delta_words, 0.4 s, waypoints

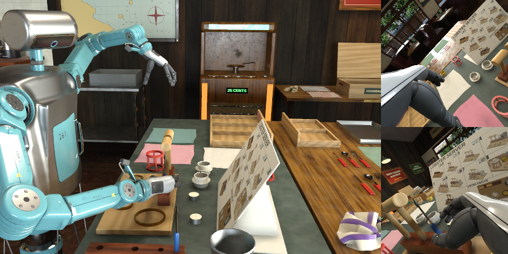R -81 499 1074, 0 30 95, 100 -2 0, 36, tips 15 21 124, 21 72 125, 4 73 125. L -131 248 1484, 0 100 0, -99 0 16, 96, tips 15 12 123, 21 -106 124, 4 -106 125. Base. Camera 601, 0 28 96, 100 -1 0

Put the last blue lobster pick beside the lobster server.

R left 5 up 12 near 119 tipaway 1 cw 27t500500500i500499500m500500500 L right 0 B500500500
